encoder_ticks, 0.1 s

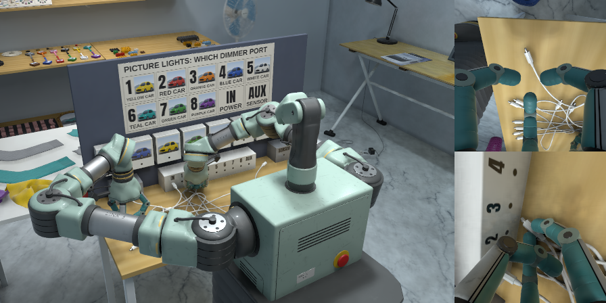R joints 100 2 -126 72 -124 73 82, 669 -57 20, 48 -22 -85, -77 35 -53, 18, tips 0 28 100, 10 4 149, -11 5 149. L joints 95 52 -89 110 -123 114 49, 466 271 108, 0 0 -100, 87 49 0, 28, tips 0 22 132, 19 -11 132, -19 -11 133. Torso joints 279. Base. Camera -627 583 924, 76 -45 -47, -51 -86 0
3189,2076,609,2870,640,2880,2984,18,0,28,100,10,4,149,-11,5,149,3133,2642,1031,3295,645,3350,2603,28,0,22,132,19,-11,132,-19,-11,133,279,0,0,2048

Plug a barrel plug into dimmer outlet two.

3199,2083,601,2892,638,2918,3035,2,0,28,100,6,7,147,0,2,143,3133,2642,1031,3295,645,3350,2604,28,0,22,132,19,-11,132,-19,-11,133,279,0,0,2048
